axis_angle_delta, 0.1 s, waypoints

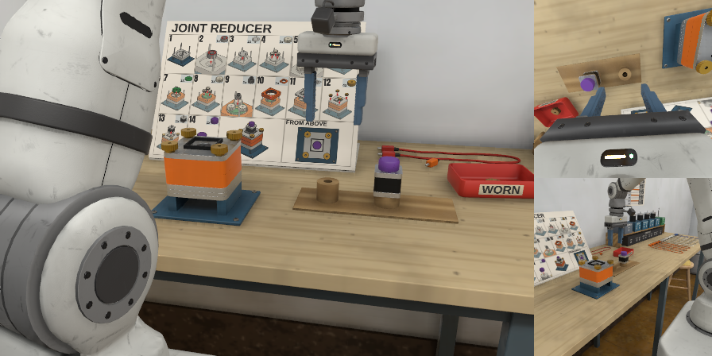R 548 -148 148, 0 1 -100, 6 100 1, 62. Base. Camera -222 -220 334, 91 21 -35, 22 -97 -1

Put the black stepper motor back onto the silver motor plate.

position: 0.2 -2.6 -0.1; rotation: -0.29 -0.02 -0.96 1.7
base: 0.0 0.0 0.0
